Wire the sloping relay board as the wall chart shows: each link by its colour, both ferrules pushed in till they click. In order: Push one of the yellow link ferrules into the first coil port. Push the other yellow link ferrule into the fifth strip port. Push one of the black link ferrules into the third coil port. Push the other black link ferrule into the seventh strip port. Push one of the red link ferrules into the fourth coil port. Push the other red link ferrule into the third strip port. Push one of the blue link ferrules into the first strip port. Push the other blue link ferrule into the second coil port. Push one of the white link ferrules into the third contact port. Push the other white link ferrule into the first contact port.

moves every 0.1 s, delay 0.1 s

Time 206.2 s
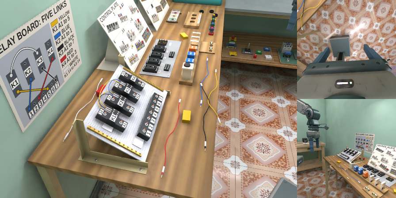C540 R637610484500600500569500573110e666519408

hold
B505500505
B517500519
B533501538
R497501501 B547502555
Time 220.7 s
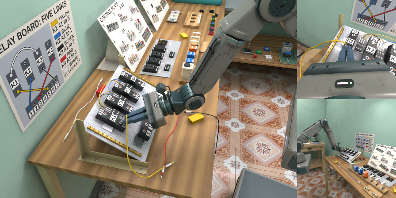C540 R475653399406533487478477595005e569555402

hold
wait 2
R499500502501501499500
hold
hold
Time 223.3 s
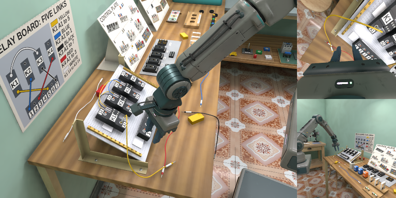C540 R499656384483598513448479583036e578546390

R513513487512501470500
R513514488511501471500
R513515489509501472500
R514519490508501475500
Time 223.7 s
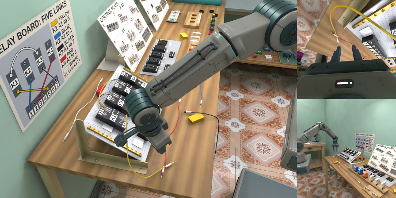C540 R504661378524592530442489581036e565567382

R515523491507501479500
R512524495505501486500
R508521500502500492500
R504512502
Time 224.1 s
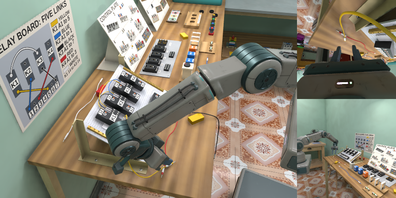C540 R509670374550578538441499581036e557590377

R502505501500500499500
hold
hold
hold
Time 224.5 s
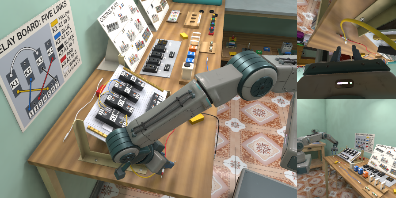C540 R510673375552576538441500581036e557593377

R503505502500500501480
R506511504
R507512504499501501500
R505510503
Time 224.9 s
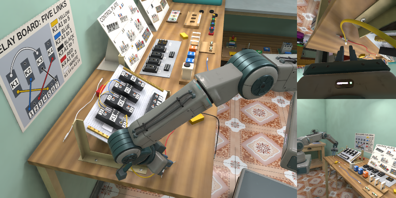C540 R511675375552577538441500581016e557592377

R503508501
R501506500
R500503500
R500501500500500500484
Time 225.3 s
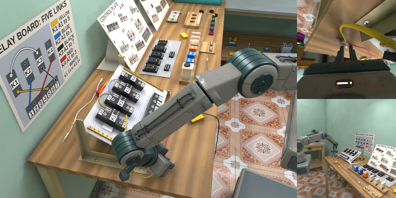C540 R513679376552577537442500581016e557592377

hold
hold
hold
R500500500
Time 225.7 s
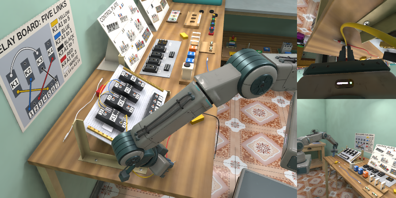C540 R513679376552577537442500581005e557592377

hold
hold
hold
hold
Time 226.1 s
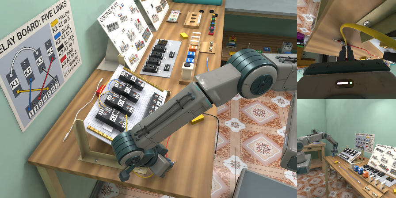C540 R513679376552577537442500581005e557592377

hold
hold
hold
hold
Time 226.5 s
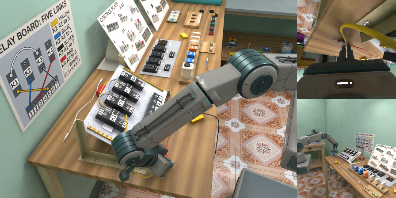C540 R513679376552577537442500581005e557592377

hold
hold
hold
hold
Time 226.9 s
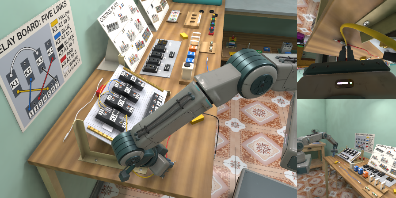C540 R513679376552577537442500581005e557592377

hold
hold
hold
hold
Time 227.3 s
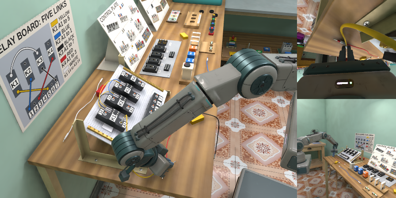C540 R513679376552577537442500581005e557592377

hold
hold
R500490502
R500480505499501502500
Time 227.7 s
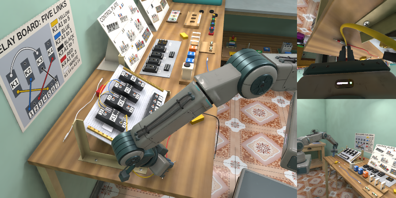C540 R513679376552577537442500581005e557592377

R499474513498501507500
R499475521496501512500
R499480523495501516500
R499485522493500520500
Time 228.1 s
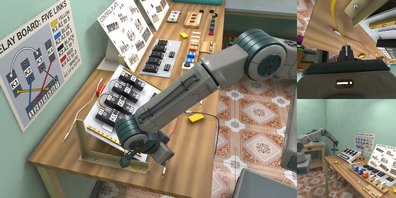C540 R512670381545583534443497582005e560578381

R498488521492500523500
R498488521491500525500
R499489522490501527500
R498489522489501528500
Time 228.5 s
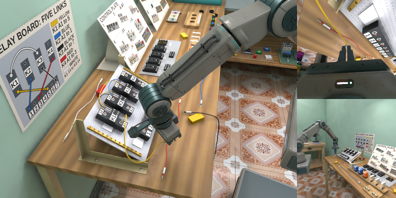C540 R512665390516596524445489583005e571555389

R498489523489502529500
R497489524488503529500
R497490523489503528500
R497490523489504528500
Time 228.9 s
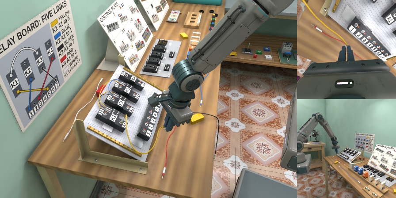C540 R511661399476597508454481587005e585539399

R498491523490505528500
R498491524490505528500
R497491524491505527500
R496492525492506527500
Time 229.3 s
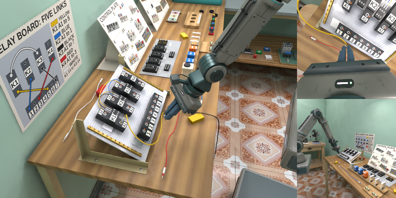C540 R510657409441581498468479592005e591534409

R496492525492506527500
R495493527492506527500
R493497531493507523500
R490502531495507518500
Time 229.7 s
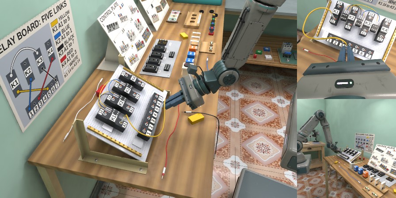C540 R509654420415552496484481597005e586539418

R489509522498504510500
R490514511499502504500
R493511504
R497505501
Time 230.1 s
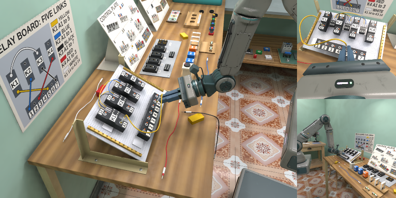C540 R504657429407537500493484598005e578549426

R499501500
hold
R499501500
hold
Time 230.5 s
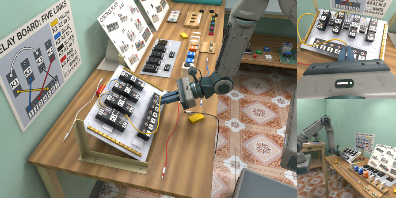C540 R504658429407537500494484599005e577550426

hold
hold
hold
hold
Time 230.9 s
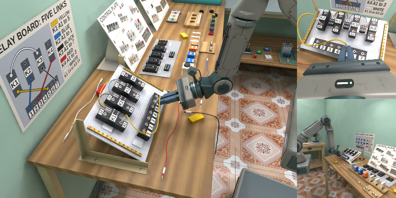C540 R503658429407537500494484599005e577550426

R500500499
hold
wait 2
R500501500
R499503500
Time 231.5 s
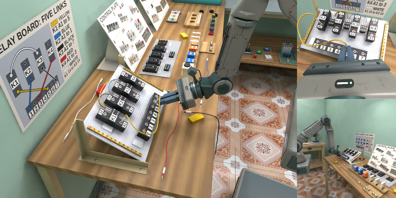C540 R503658429407537500494484599005e577550426

R498504500
R498504500
R498504500
R497504501
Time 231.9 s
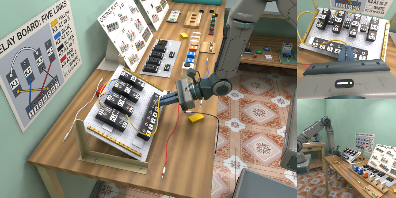C540 R503660429407537500494484599005e575552426

R497506501
R498506501
R498505501
R498505501
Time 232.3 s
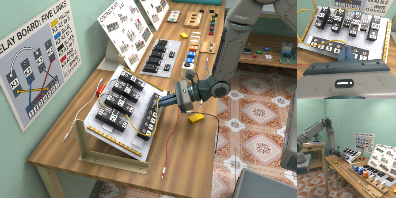C540 R502662429407537500494484599005e574554427

R498506501
R500500500500500500500
R500501500500500499500
hold
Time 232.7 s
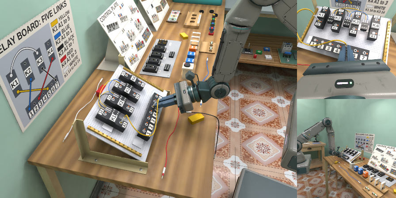C540 R501662429407536500494484599005e573555427

hold
hold
hold
R500500499500500498500
R501499499
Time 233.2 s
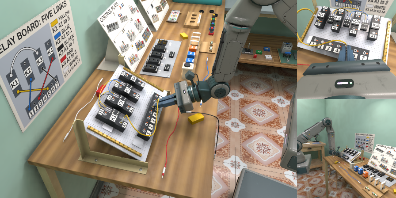C540 R501662429407536500494484599005e573555427

R501498499
hold
hold
R500500500
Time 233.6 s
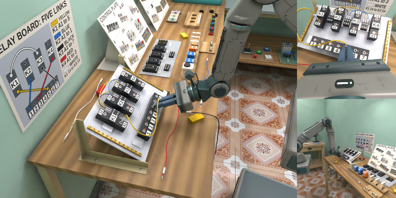C540 R502662429408538500494484599005e574554427

hold
hold
hold
R500499500500500500515
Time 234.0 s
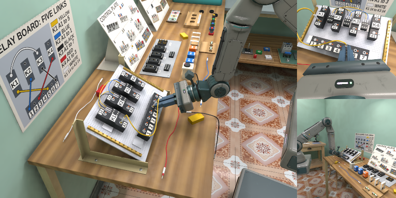C540 R502662429407538500493484599005e574554427

R500499500500500500512
hold
hold
R504498500
R515493500
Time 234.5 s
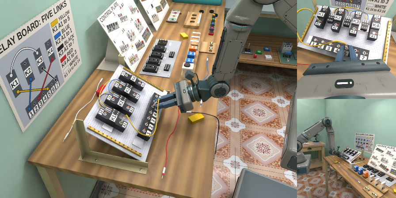C540 R502662429407538500493484599017e574554427

R528488500500501499500
R539483500500502497500
R539482500502505495500
R527487502506510492500
